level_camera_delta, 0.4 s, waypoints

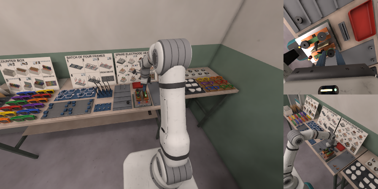R 25 524 604, 0 100 0, 21 0 98, 31. Base. Camera 616, 0 70 71, 100 0 0

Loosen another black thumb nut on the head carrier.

R500500500499600499489
